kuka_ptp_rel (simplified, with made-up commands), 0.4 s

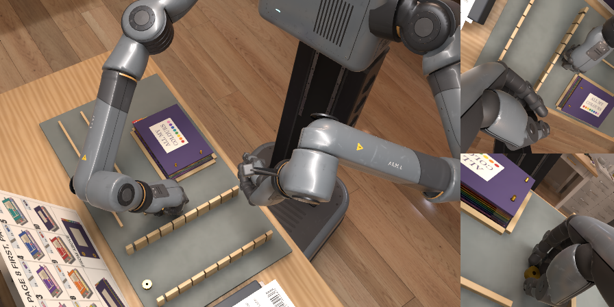R joints 64 21 -81 34 -67 92 42, 518 -57 24, -2 1 -100, -93 38 3, 14, tips 17 32 123, 25 66 124, 6 60 124, -13 42 58. L joints 30 57 -23 125 99 -92 111, 432 85 257, -50 -79 -36, -34 -20 92, 5, tips 17 -36 124, 24 -58 124, 6 -58 124, -14 -58 121. Torso joints 728. Camera 903 357 1091, -47 -31 -83, -63 77 6

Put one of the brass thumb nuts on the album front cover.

R: PTP_REL {A1 -0.01, A2 0.08, A3 0.01, A4 0.14, A5 -0.01, A6 -0.03, A7 0.06}
R: GRIP(9.0)
R: SET_thumb({thumb_x 0.0, thumb_y 1.2, thumb_z -0.6})
R: SET_index({index_x -0.1, index_y -1.0, index_z 0.0})
R: SET_middle({middle_x 0.0, middle_y -1.6, middle_z 0.1})
L: PTP_REL {A1 -0.02, A2 0.02, A3 0.03, A4 0.06, A5 0.01, A6 0.01, A7 0.02}
